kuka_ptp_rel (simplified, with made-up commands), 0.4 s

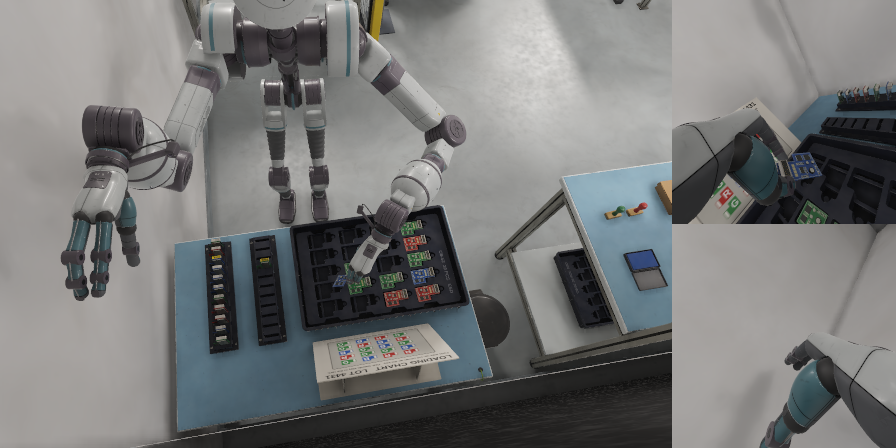R joints 107 13 -13 77 13 -71 10, 930 -234 904, 81 0 -59, 59 -1 81, 119, tips 21 -14 152, 30 130 154, 6 130 154. L joints 51 50 -35 110 54 -50 13, 740 202 179, 22 -22 -95, -85 44 -30, 13, tips 21 -33 153, 23 -79 155, 9 -55 79. Torso joints 509. Base. Camera 1155 101 1582, -40 3 -92, 5 100 2

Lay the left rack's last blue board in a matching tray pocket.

L: PTP_REL {A1 -9.30, A2 6.19, A3 6.59, A4 0.08, A5 6.97, A6 4.38, A7 9.59}
L: GRIP(0.0)
